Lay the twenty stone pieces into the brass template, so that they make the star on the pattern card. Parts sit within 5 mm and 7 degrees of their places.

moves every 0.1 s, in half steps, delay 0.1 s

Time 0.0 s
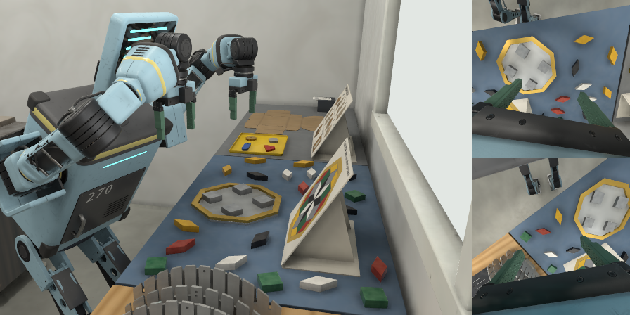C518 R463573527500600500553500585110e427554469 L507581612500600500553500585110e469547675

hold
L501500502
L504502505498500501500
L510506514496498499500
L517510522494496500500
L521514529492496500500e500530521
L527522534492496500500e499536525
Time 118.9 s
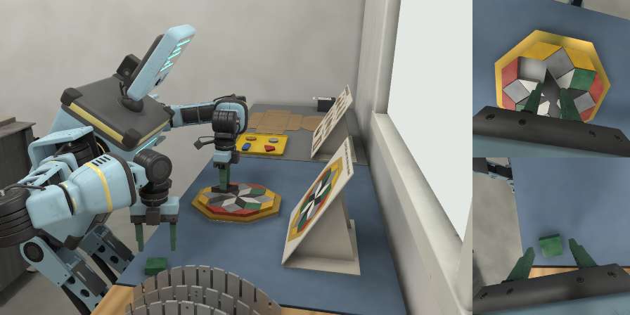C518 R453638488500600500600500505067e390593445 L492634580500600500521500598033e500586657

R500502498 Le500496500
hold
hold
R502508500 L502502500
R500522502 L504512502
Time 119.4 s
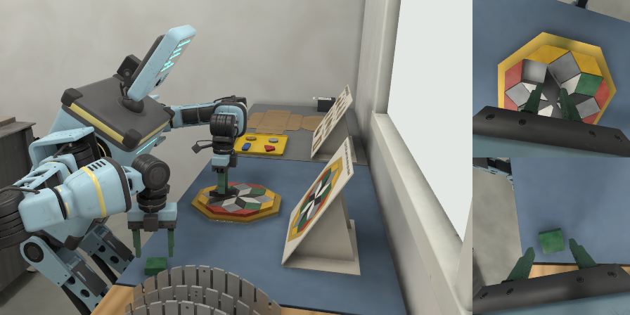C518 R453639485500600500600500506067e388594445 L492635579500600500519500598033e500586655

R500526502 L504520502
R500524502 L502524502
R500516500 L500522502
R500506500 L502514502
R500502500500500498500 L502508502
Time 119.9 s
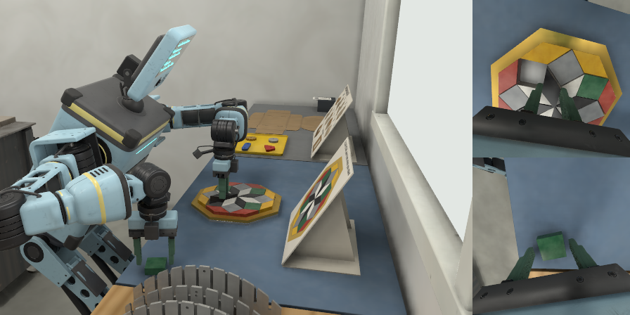C518 R453644486499600500600501506067e388595445 L492640579500600500519500598033e500589656

hold
hold
R500500500500500500473
hold
hold
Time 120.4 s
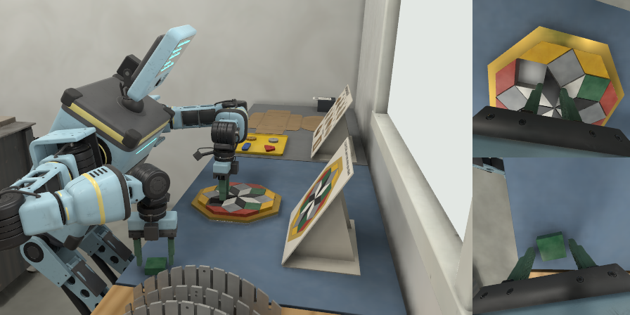C518 R453645486500600500600500506059e387595445 L492642579500600500519500598033e500590656

hold
R500500500500500500490 L500500500500500500514
R500500500500500500490 L500500500500500500508
hold
hold
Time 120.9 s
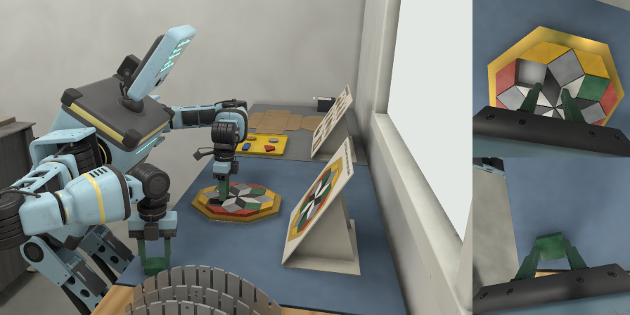C518 R453645486500600500600500506048e387595445 L492642579500600500519500598041e500590656

R500494500 L500498500
R500470500 L500480500
R502444502 L500464504
R509440522500502500500 L501470522
R518452545500504502500 L503486546e495486548
